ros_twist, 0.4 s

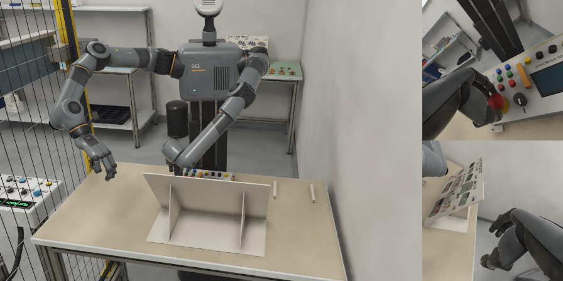R 621 -401 267, 0 0 -100, 66 75 0, 51, tips 16 13 124, 27 81 125, 6 81 125, -13 40 66. L 370 -160 65, -1 0 -100, 100 4 -1, 29, tips 17 -24 123, 26 -72 125, 6 -68 124, -14 -43 56. Camera 1590 -121 863, -89 7 -45, 8 100 0

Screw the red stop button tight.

right_twist: {linear: {x: 0.000, y: 0.000, z: 0.000}, angular: {x: 0.00, y: 0.00, z: 0.00}}
right_gripper: {position: 0.051}
right_thumb: {thumb_x: 0.000, thumb_y: 0.000, thumb_z: 0.000}
right_index: {index_x: 0.000, index_y: 0.000, index_z: 0.000}
right_middle: {middle_x: 0.000, middle_y: 0.000, middle_z: 0.000}
right_ring: {ring_x: 0.000, ring_y: 0.000, ring_z: 0.000}
left_twist: {linear: {x: 0.000, y: 0.000, z: 0.000}, angular: {x: 0.00, y: 0.00, z: 0.00}}
left_gripper: {position: 0.039}
left_thumb: {thumb_x: 0.002, thumb_y: 0.032, thumb_z: 0.003}
left_index: {index_x: 0.003, index_y: -0.037, index_z: 0.004}
left_middle: {middle_x: 0.000, middle_y: -0.022, middle_z: 0.004}
left_ring: {ring_x: 0.000, ring_y: 0.000, ring_z: 0.000}
